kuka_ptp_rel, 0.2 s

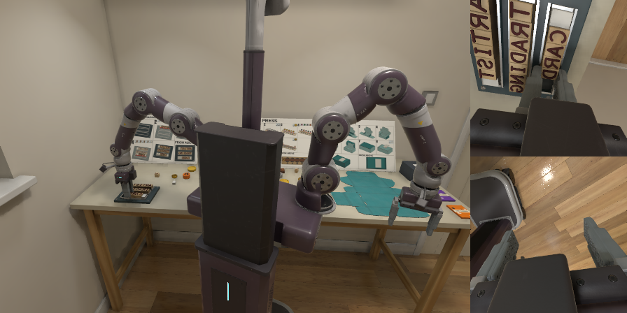R joints 74 2 31 114 0 34 -75, 140 -476 147, 0 0 -100, 0 -100 0, 94. L joints 99 50 4 95 0 31 -166, -9 625 37, 0 0 -100, -92 -38 0, 21. Torso joints 680. Base. Camera -684 -254 674, 82 40 -41, 44 -90 1

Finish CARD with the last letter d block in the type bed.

L: PTP_REL {A1 -0.06, A2 0.06, A3 -0.04, A4 -0.09, A5 0.03, A6 0.06, A7 0.02}
L: GRIP(36.1)
